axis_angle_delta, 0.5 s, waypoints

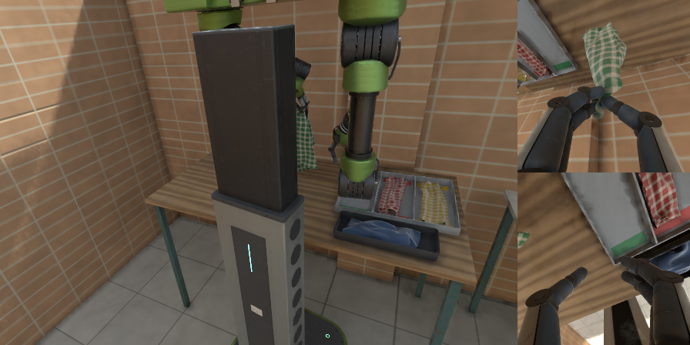R 413 -63 204, 0 0 -100, -27 -96 0, 47, tips 0 -32 146, 12 33 147, -12 32 146. L 506 172 382, 45 -6 -89, 25 97 5, 0, tips 0 5 142, 12 -7 145, -12 -6 145. Base. Camera -681 -432 771, 71 53 -47, 56 -83 -8

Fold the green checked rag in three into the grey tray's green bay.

right position: -5.6 -1.1 -3.5; rotation: 0.00 0.00 1.00 12.5; gripper: 3.3; thumb: 0.0 0.6 -0.1; index: 0.0 -0.6 0.0; middle: 0.0 -0.6 0.0
left position: -1.9 -7.5 -1.3; rotation: -0.64 -0.69 -0.34 5.2; thumb: 0.0 -1.6 -0.9; index: 0.0 1.5 -0.7; middle: 0.0 1.4 -0.7
base: 0.0 0.0 0.0
